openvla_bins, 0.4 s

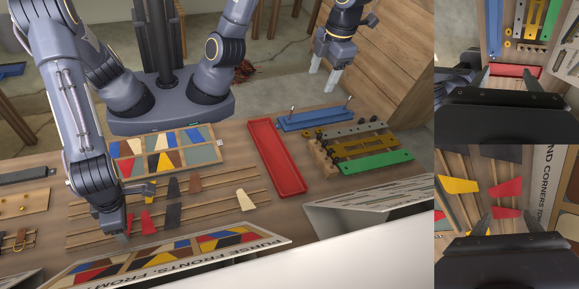R -234 197 674, -2 63 77, 25 75 -61, 75. L 282 -180 729, -2 64 77, 26 75 -61, 75. Camera 674, 2 -64 -77

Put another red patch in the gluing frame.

128 133 133 128 128 128 173 128 128 128 128 128 128 173
